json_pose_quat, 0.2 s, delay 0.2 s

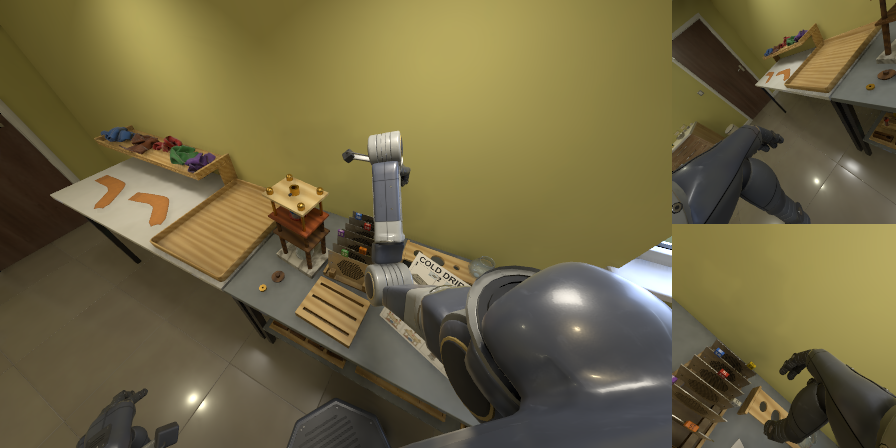R 537 -429 418, -10 -11 -99, 66 -75 2, 67, tips 15 5 124, 24 87 126, 6 88 125, -10 40 66, -22 39 60. L 297 294 255, 12 3 -99, -95 -28 -13, 96, tips 15 12 123, 21 -106 124, 4 -106 125, -13 -107 122, -28 -104 102. Base. Head -26 46. Camera 106 -36 860, 63 -30 -72, -44 -90 0
{"right": {"position": [0.537, -0.429, 0.418], "rotation": [0.032, 0.933, 0.352, -0.064], "gripper": 0.067, "thumb": [0.015, 0.005, 0.124], "index": [0.024, 0.087, 0.126], "middle": [0.006, 0.088, 0.125], "ring": [-0.010, 0.040, 0.066], "little": [-0.022, 0.039, 0.060]}, "left": {"position": [0.297, 0.294, 0.255], "rotation": [0.051, -0.800, 0.597, -0.040], "gripper": 0.096, "thumb": [0.015, 0.012, 0.123], "index": [0.021, -0.106, 0.124], "middle": [0.004, -0.106, 0.125], "ring": [-0.013, -0.107, 0.122], "little": [-0.028, -0.104, 0.102]}, "base": [0.000, 0.000, 0.000], "head": [-0.450, 0.798]}

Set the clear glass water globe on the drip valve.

{"right": {"position": [0.468, -0.519, 0.388], "rotation": [0.021, 0.964, 0.259, -0.063], "little": [-0.021, 0.039, 0.059]}, "head": [-0.449, 0.798]}
